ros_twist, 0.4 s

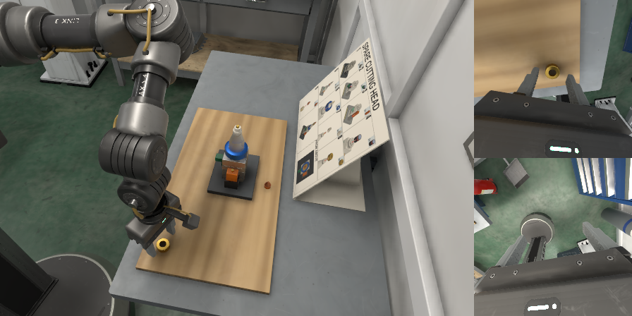R 453 -359 307, 0 0 -100, 0 -100 0, 110. L 491 154 47, 0 0 -100, -21 -98 0, 54. Camera 741 -115 719, -20 63 -75, 94 35 5

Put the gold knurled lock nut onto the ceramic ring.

right_twist: {linear: {x: 0.000, y: 0.000, z: 0.000}, angular: {x: 0.00, y: 0.00, z: 0.00}}
right_gripper: {position: 0.110}
left_twist: {linear: {x: 0.002, y: 0.004, z: -0.047}, angular: {x: 0.00, y: 0.00, z: 0.00}}
left_gripper: {position: 0.054}
